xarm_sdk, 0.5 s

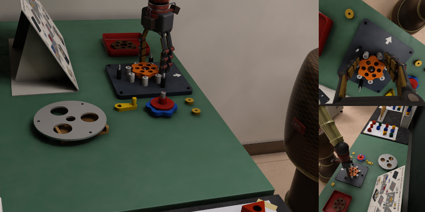R 569 -313 54, 0 0 -100, -52 85 0, 81. Camera 1029 952 693, -31 -80 -51, -95 31 9
arm.set_servo_cartesian([569.4, -312.5, 54.4, 180.0, -0.2, -148.5])
arm.set_gripper_position(521)

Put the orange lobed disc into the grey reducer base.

arm.set_servo_cartesian([569.3, -312.9, 42.0, 180.0, -0.1, -148.5])
arm.set_gripper_position(501)
